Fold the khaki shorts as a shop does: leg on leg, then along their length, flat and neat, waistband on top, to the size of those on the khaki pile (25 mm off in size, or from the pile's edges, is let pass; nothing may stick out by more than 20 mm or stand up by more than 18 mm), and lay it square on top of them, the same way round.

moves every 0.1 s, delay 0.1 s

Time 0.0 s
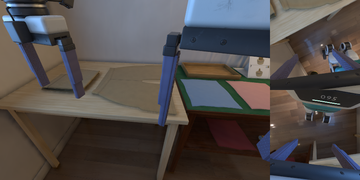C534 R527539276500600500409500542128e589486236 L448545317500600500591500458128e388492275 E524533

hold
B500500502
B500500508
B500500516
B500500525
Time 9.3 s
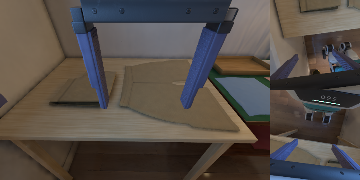C539 R504536284500600500400500501128e577484273 L415542289500600500600500499128e378490226 E500539

R500476500e499479499 L500476500e501478500
R500476500e499478499 L500475500e501478500
R500479500e500480500 L500479500e500479500
R500479500e500480500 L500480500e500479500
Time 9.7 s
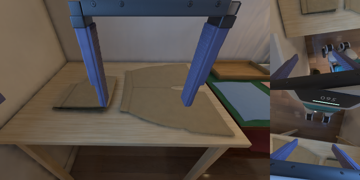C539 R504535284500600500400500501128e576484273 L415540290500600500600500499128e378490226 E500539

R500479500e500479500 L500479500e500479500
R500480500e500479500 L500479500e500479500
R500480500e500479500 L500480500e500479500
R500481500e500480500 L500481500e500480500
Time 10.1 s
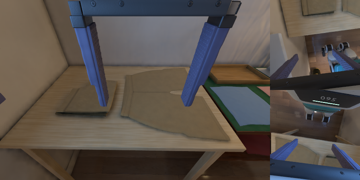C539 R504535284500600500400500501128e576484273 L415540290500600500600500499128e378490226 E500539

R500481500e500480500 L500481500e500481500
R500481500e500481500 L500481500e500481500
R500481500e500481500 L500481500e500481500
R500483500e500481501 L500483500e499482500
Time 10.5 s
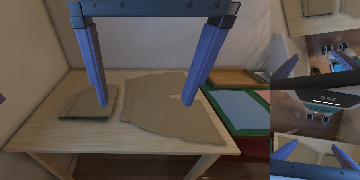C539 R504535284500600500400500501128e576484273 L415541289500600500600500499128e378490226 E500539

R500488500e501483502 L500488500e498484500
R500495500e501491501
hold
hold
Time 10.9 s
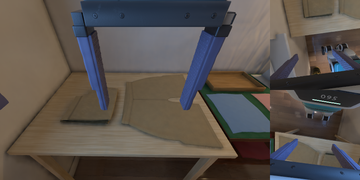C539 R504537284500600500400500501128e577483273 L415543290500600500600500500128e377489226 E500539

L500498500
hold
hold
B500500494
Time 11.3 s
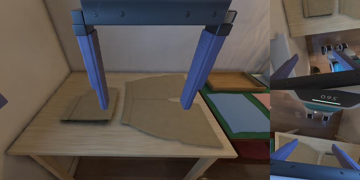C539 R504536284500600500400500501128e577483273 L415542289500600500600500499128e377489226 E500539

B500500482
B500500467
L501500501 B500500455
R501500500 B500500444
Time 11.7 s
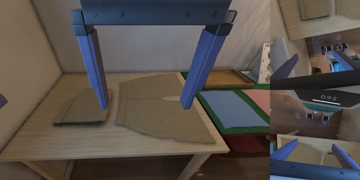C539 R504536284500600500400500501128e576483275 L415542290500600500600500499128e377489224 E500539

R501500500 B500500436
B500500431
L501500500 B500500428
B500500427
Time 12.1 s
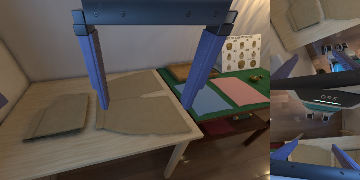C539 R504536284500600500400500501128e575483275 L415542290500600500600500499128e377489223 E500539

B500500430
B500500436
B500500444
B500500454
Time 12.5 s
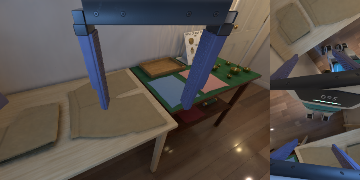C539 R504536284500600500400500501128e575483275 L415542290500600500600500499128e377489223 E500539

B500500467
L499500500 B500500481
hold
R499500500 L499500499
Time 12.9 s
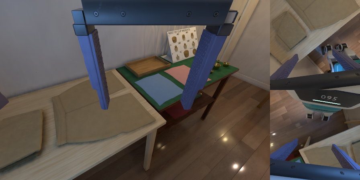C539 R504536284500600500400500501128e577483273 L415542290500600500600500499128e378489226 E500539

hold
hold
hold
E505501
E525505
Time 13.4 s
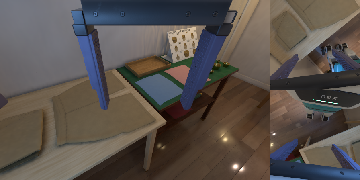C539 R504536284500600500400500501128e577483273 L415542290500600500600500499128e377489226 E500539

E555511
E583517
E595519
E586517
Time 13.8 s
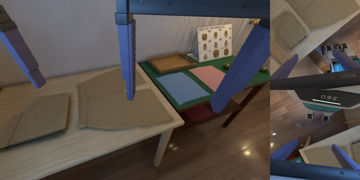C542 R518535282500600500403500525128e586482254 L433541309500600500597500475128e381488256 E514542

E557512
hold
hold
hold
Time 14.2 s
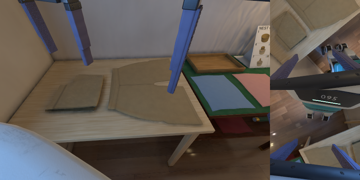C545 R531534276500600500412500548128e590481232 L455540323500600500588500452128e392487284 E528545

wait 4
L499500501
L497501502
L494502503500499499500
L491502505501498498500e492506495
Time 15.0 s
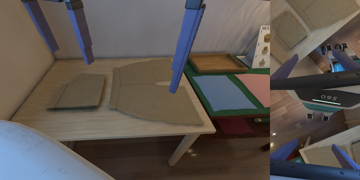C545 R531534276500600500413500548128e590481232 L455540324500600500588500452128e392487285 E529545

L488504507501498497500e490506493
L485505508500499497500e488510494
L483508509500499497500e487513494
L482510510501498496500e486516494
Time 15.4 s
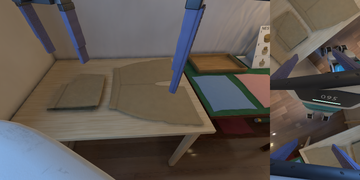C545 R531534276500600500413500548128e590481232 L450542326504600501589497454128e388491283 E529545

L481512510501499495500e485518494
L481516510500500495500e485521495
L482520510499500495500e486523497
L484523510499502495500e487526499
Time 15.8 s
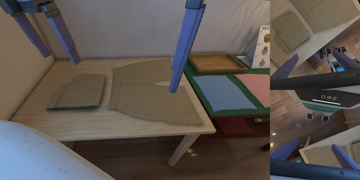C545 R531534276500600500413500548128e590481232 L442547331512599501589490455128e381500281 E529545

L487525509499503495500e488527500
L491528508499504495500e490529503
L496531507499506496500e493529506
L502533507499508496500e495531508
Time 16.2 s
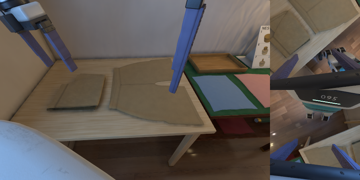C545 R531534276500600500413500548128e590481232 L436559335521598498585481452128e375512281 E529545

L507533507500510496500e499530512
L512532506500512497500e502530516
L516532505500513498500e505528519
L520530505501515499500e508524520
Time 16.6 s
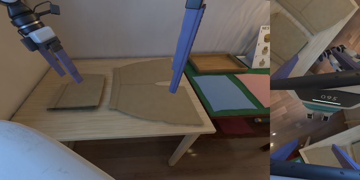C545 R531534276500600500413500548128e590481232 L439573338527596493576475440128e375526286 E529545

L523528505502516499500e511520521
L524525505502516500500e512517522
Re501498501 L524523504503516502500e515512522
Re501501501 L524520504504517503500e516507521
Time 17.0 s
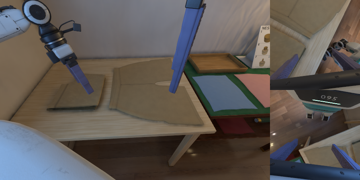C545 R531534276500600500412500548128e590481232 L449586340526596489559475423128e379536295 E529545

L523516505505517503500e516504521
L520514505505517504500e516501520
L517511505505516504500e516498518
L515508506505514505500e515495517
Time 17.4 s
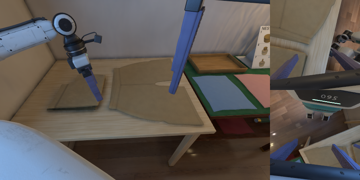C545 R531534276500600500413500548128e590481232 L459594342518598489537483409128e387538305 E529545

L512507506505513505500e515494515
L510505506505512505500e513493513
Re501499500 L508504506505511505500e512492510
L505503506504509505500e511492508
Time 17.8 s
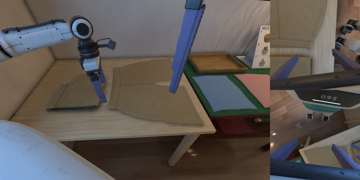C545 R531534276500600500412500548128e590481232 L464597344508599494518492402128e394535311 E529545

L503502505503507504500e508494506
L503501504503506503500e506494504
L502500503502504502500e504496503
L501499502501502501500
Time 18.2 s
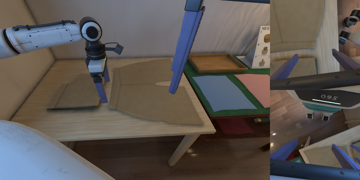C545 R531534276500600500413500548128e590481232 L466598347501600499506499400128e398532314 E529545

L500500500501501501500
L500501500
hold
hold
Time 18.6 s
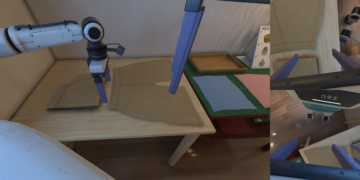C545 R531534276500600500413500548128e590481232 L466598347500600500504500400128e399532315 E529545

R502502502500501500500
R505504505500502500496 L500501500500500500495
R508506508500503500500 L500503501
R510508511500504500491 L500504501500500500490
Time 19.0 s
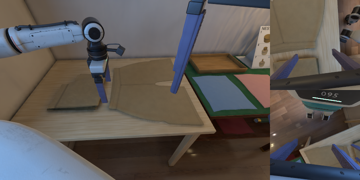C545 R533536277500600500413500550128e591482232 L467598347500600500504500400128e399532315 E529545

R513511513500506500500 L500504502
R515513515500507500495 L500505502500500500492
R517516518500508500500e505507501 L501506502
R518518519500508500495 L501506502500500500493
